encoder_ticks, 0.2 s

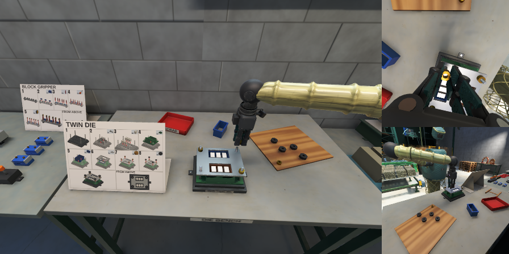R joints 113 52 68 115 -79 -81 -29, 669 -224 168, 0 0 -100, -100 4 0, 17. Torso joints 638. Base. Camera 136 -1 659, 79 -1 -62, -1 -100 0
3336,2644,2817,3355,1153,1128,1722,17,638,0,0,2048

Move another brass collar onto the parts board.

3341,2670,2823,3334,1158,1105,1678,11,638,0,0,2048
